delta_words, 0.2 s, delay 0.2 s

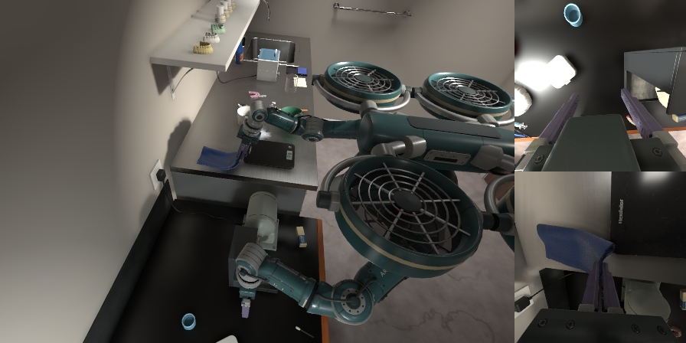R -22 718 821, -26 96 6, 94 27 -22, 4. L 24 800 296, 0 100 0, 12 0 99, 80. Camera 1694, 5 70 71, 100 -6 0

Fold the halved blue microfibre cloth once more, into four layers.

R right 25 up 32 near 5 tipaway 0 close 3 L right 0
